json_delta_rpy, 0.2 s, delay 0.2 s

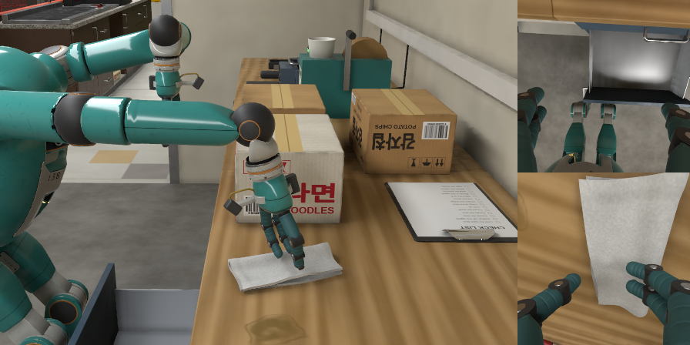R 703 -499 908, 28 -4 -96, -33 93 -13, 51, tips 0 -35 145, 12 33 146, -12 33 146. L 436 -51 993, 0 0 -100, 0 -100 0, 126, tips 0 75 145, 12 -74 147, -12 -74 147. Camera 650 -1397 1387, 0 94 -35, 100 0 0

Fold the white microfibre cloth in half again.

{"right": {"position": {"x": -12.4, "y": 0.8, "z": 5.7}, "rotation": {"roll": -2.1, "pitch": 2.5, "yaw": 14.7}}}
